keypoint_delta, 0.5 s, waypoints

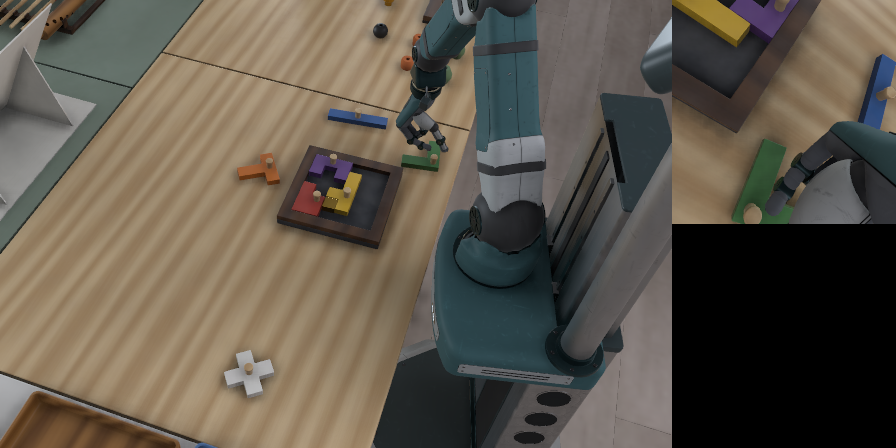R 250 1108 1125, 53 80 -29, -70 60 39, 22, tips 21 4 125, 20 41 115, 5 40 64. Base. Camera 1151, 3 78 63, 100 -4 0

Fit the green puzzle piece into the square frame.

R501526499t500500500i500500500m500500500 B500500500
